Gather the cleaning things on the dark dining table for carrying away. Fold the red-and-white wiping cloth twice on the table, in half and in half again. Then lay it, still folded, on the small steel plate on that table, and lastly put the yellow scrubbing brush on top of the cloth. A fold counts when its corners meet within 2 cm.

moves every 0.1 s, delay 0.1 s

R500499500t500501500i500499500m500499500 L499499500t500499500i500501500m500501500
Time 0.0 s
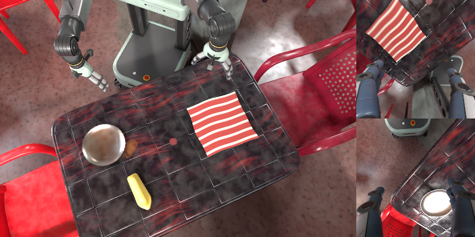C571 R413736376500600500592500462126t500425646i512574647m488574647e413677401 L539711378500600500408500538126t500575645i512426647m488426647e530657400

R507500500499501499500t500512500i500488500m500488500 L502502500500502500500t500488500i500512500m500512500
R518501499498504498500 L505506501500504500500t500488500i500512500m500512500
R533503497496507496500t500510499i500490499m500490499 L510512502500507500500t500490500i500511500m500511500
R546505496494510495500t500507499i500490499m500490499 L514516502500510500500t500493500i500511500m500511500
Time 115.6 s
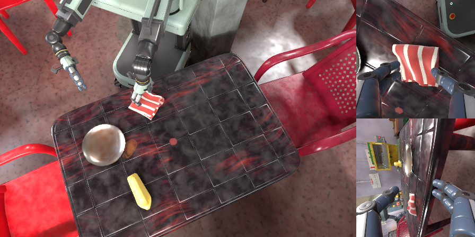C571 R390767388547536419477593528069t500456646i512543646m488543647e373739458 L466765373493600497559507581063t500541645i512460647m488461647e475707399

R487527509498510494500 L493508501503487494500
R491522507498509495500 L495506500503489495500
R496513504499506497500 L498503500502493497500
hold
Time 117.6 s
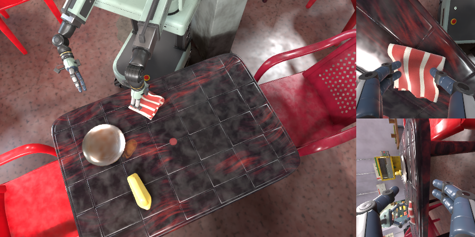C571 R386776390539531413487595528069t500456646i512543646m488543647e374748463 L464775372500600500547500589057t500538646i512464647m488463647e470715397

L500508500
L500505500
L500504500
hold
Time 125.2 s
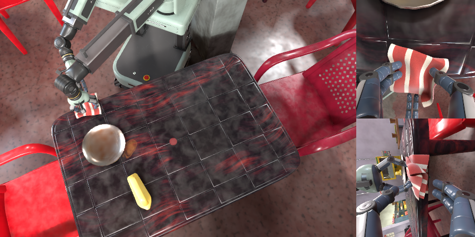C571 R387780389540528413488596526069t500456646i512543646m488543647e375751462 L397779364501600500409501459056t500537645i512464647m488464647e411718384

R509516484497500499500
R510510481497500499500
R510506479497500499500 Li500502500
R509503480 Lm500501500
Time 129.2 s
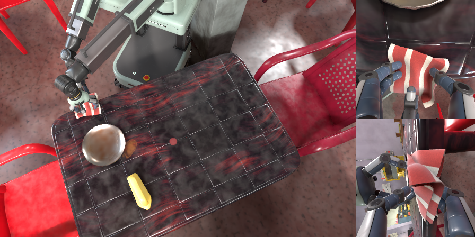C571 R394781375540522411491598520027t500478645i512522646m488522646e379757450 L397779364501600500409501459056t500537645i512464646m488464646e411718384

R500500500 Li500502501
hold
hold
hold
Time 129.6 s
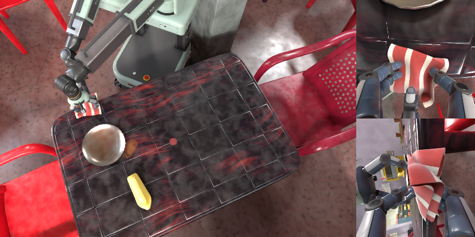C571 R394781375540522411491598520031t500475646i512523647m488524647e379757450 L397779364501600500409501459056t500537646i512464647m488464646e411718384

R500501500t500505500i500495500m500495500
R500502500500499501500
R500503500t500505500i500495500m500495500 Lt500500499
R499503500t500505500i500495500m500495500
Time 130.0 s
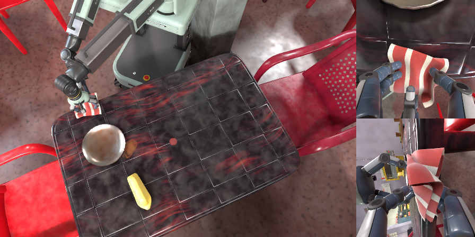C571 R394781375540522411490597520022t500480646i512519647m488519647e379757450 L397779364501600500409501459056t500537646i512464647m488464646e411718384

R499503501t500505500i500495500m500495500
Rt500505500i500495500m500495500
R500501501t500505500i500495500m500495500
R500501500t500505500i500495500m500495500
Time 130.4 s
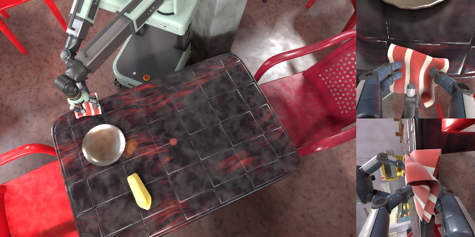C571 R394782375540522411490597520012t500485646i512514647m488514647e379758450 L397779364501600500409501459056t500537645i512464647m488464646e411718384

Rt500505500i500495500m500495500 Lm500501501
Rt500505500i500494500m500495500
Rt500505500i500494500m500494500 Lt500501501
Rt500506499i500494499m500494499
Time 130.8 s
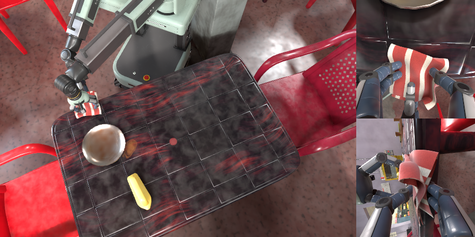C571 R394782375540522411490597520003t500489646i512509647m488510647e379758450 L397779364501600500409501459056t500537645i512464647m488464647e411718384

Rt500502499i500492499m500492499
Ri500492499m500497499
Rt500507497i500495498m500495498
Rt500512496i500494497m500493497
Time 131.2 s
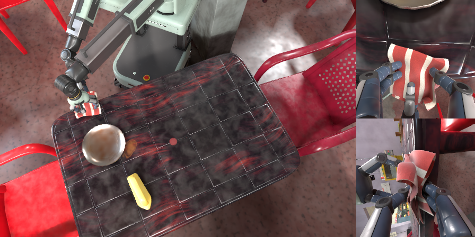C571 R394782375540522411490597520003t500488647i512506648m488509648e379758450 L397779364501600500409501459056t500537646i512464647m488464647e411718384

Rt500515494i500492495m500490496
hold
hold
hold
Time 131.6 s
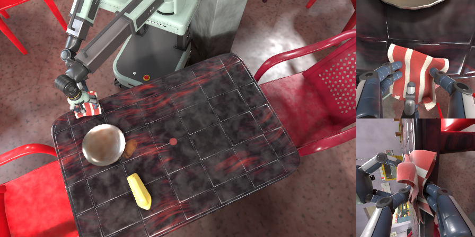C571 R394782375540522411490597520002t500489647i512508648m488509648e379758450 L397779364501600500409501459056t500537646i512464647m488464647e411718383

hold
L500499499
L500491498t500500499
L502481496
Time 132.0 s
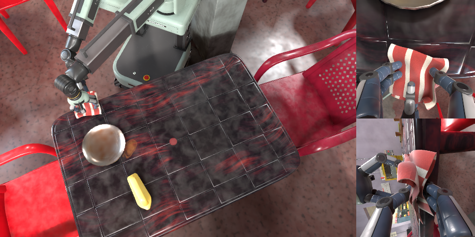C571 R394782375540522411490597520002t500489647i512508648m488509648e379758450 L397778363501600500409501459056t500537646i512465647m488464647e411717383

L504472494i500501500
L510469490i500499499m500499499
L516470485498500500500
L527475478495500501500t500500501
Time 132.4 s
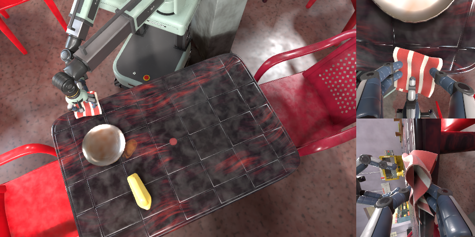C571 R394782375540522411490597520002t500489647i512508648m488509648e379758450 L399769361500600500409500459055t500537645i512465647m488465647e413710382

L536479472492500502500i500499500
L543482468491500502500
L544483467491500502500
L544485468491501501500
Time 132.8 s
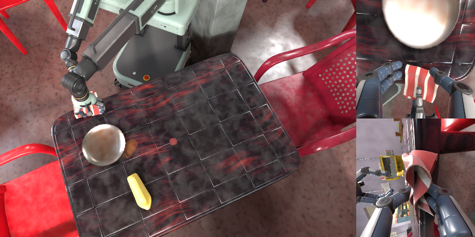C571 R394782375540522411490597520002t500489647i512508648m488509648e379758450 L412761350498600491409494460056t500537646i512465646m488464646e424704378

L545487468492501501500
L547490470492500501500
L549493470492500501500
L550495472492500501500
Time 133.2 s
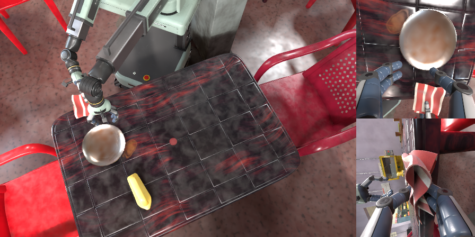C571 R394782375540522411490597520002t500489647i512508648m488509648e379758450 L431757337496598479409488461056t500537646i512464646m488464646e443700373

L551496472493500501500
L551497473493500501500
L550497473493500500500
L550497473493500500500
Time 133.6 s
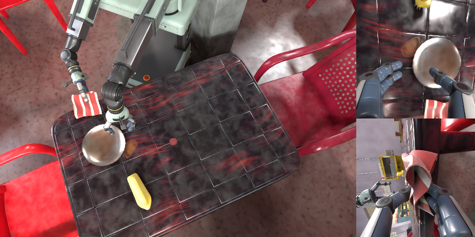C571 R394782375540522411490597520002t500489647i512508648m488509648e379758450 L450756327494596471409483463056t500537646i512464646m488464646e460700368

L549497473493500500500
L542497477494499501500
L533498482495499501500
L519498490497500500500
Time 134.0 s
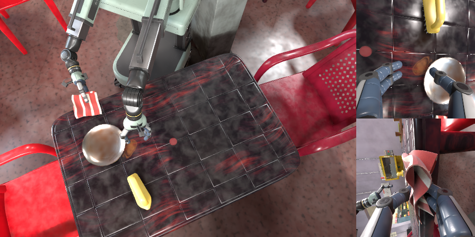C571 R394782375540522411490597520002t500489647i512508648m488509648e379758450 L465755319494593465409480463056t500537646i512464646m488464646e471701365

hold
hold
L500499500
hold
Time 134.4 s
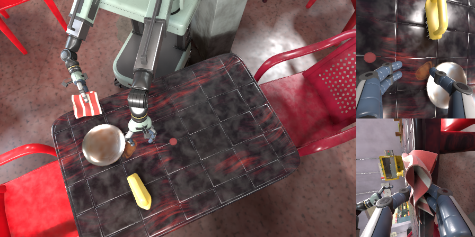C571 R394782375540522411490597520002t500489647i512508648m488509648e379758450 L468755317494593463409480464056t500537646i512464646m488464646e475701364

R500498500
R500493499500500499500
R501487498499500499500
R502480497498500499500
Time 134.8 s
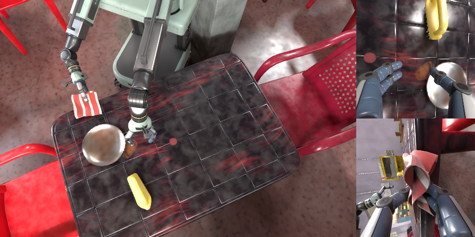C571 R394781375540522411491597520002t500489647i512508648m488509648e379757450 L468755317494593463409480464056t500537646i512464646m488464646e475701364

R503474495497500499500
R503471494497500499500
R505471492497500498500
R506470488497501498500
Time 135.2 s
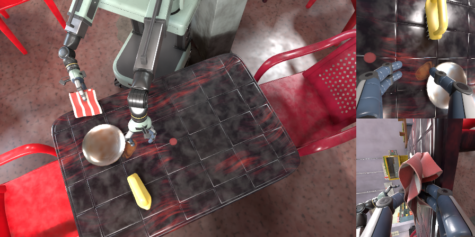C571 R395771373541518411492598517002t500489647i512508647m488509648e380750449 L468755317494593463409480464056t500537646i512464646m488464646e475701364

R508469484496501498500
R510468481495500498500
R512469479495500498500
R513473475496500498500
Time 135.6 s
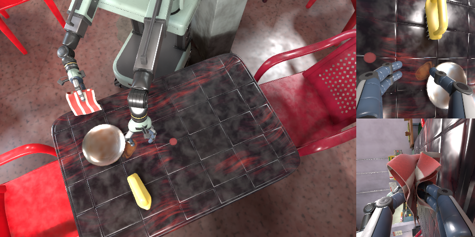C571 R399760366541513410495599512002t500489647i512508647m488509648e383744444 L468755317494593463409480464056t500537646i512464646m488464646e475701364

R515477472496500498500
R516484467
R518490464498500499500
R519495461
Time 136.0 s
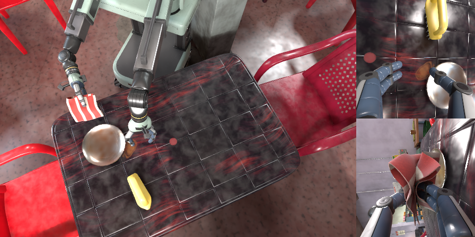C571 R405753354541509409497600508002t500489647i512507647m488509648e387741433 L468755317494593463409480464056t500537646i512464646m488464646e475701364

R519498461
R519500460
R519501460
R519501460
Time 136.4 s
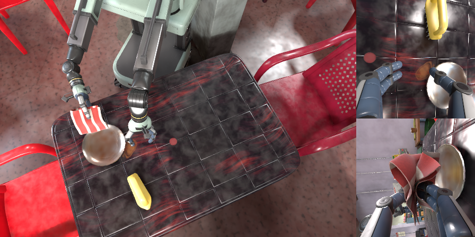C571 R412753339541509409497600508002t500489647i512507647m488509648e392742419 L468755317494593463409480464056t500537646i512464646m488464646e475701364

R519500462
R516500467
R513500474
R507499485
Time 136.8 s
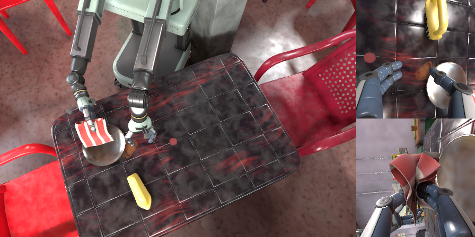C571 R418754327541509409497600508002t500489647i512507647m488509648e397743406 L468755317494593463409480464056t500537646i512464646m488464646e475701364

hold
hold
hold
hold
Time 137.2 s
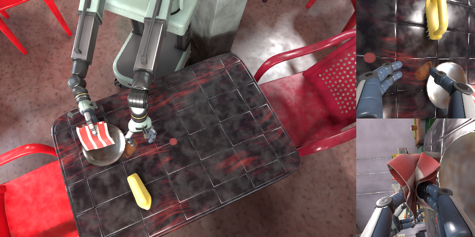C571 R419754325541509409497600508002t500489647i512507647m488509648e397743405 L468755317494593463409480464056t500537646i512464646m488464646e475701364

hold
hold
R499498501
hold
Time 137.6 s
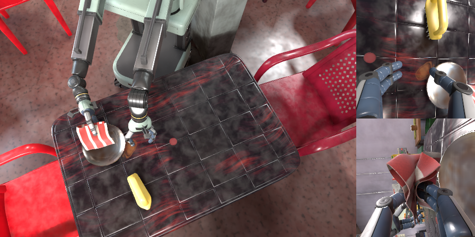C571 R419754325541509409497600508002t500489647i512507647m488509648e397743405 L468755317494593463409480464056t500537646i512464646m488464646e475701364

hold
R500499501
hold
hold
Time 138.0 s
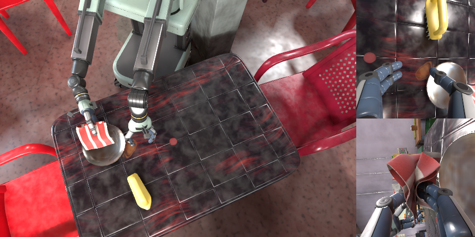C571 R419753325541509409497600508002t500489647i512507647m488509648e397743405 L468755317494593463409480464056t500537646i512464646m488464646e475701364

R501504498502500501500 L492499500500500503500t500488499i500512500m500512500
R503509496505500502500 L484500498501501505500
R504516493507500504500 L474502497502502508500t500488500i500512500m500512500
R505519492509500505500 L467503496502502510500t500488500i500512500m500512500
